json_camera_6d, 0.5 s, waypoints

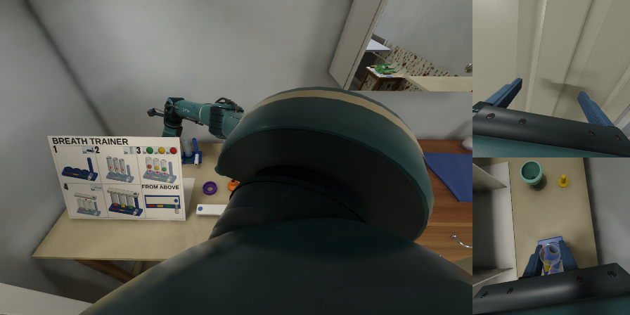R -310 -56 815, -42 65 63, -8 -72 69, 30. L -460 287 -245, -98 -7 16, 16 -71 69, 110. Base. Head -65 46. Camera 634, 0 -70 -72
{"right": {"position": [-0.310, -0.056, 0.815], "rotation": [-0.903, -0.240, -0.357, -0.082, -0.719, 0.690], "gripper": 0.030}, "left": {"position": [-0.460, 0.287, -0.245], "rotation": [-0.069, -0.703, -0.708, 0.165, -0.707, 0.687], "gripper": 0.110}, "base": [0.000, 0.000, 0.000], "head": [-1.127, 0.800]}

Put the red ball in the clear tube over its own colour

{"right": {"position": [-0.309, -0.055, 0.815], "rotation": [-0.903, -0.240, -0.356, -0.082, -0.718, 0.691], "gripper": 0.045}, "left": {"position": [-0.461, 0.287, -0.245], "rotation": [-0.069, -0.704, -0.707, 0.165, -0.707, 0.687], "gripper": 0.110}, "base": [0.000, 0.000, 0.000], "head": [-1.127, 0.800]}
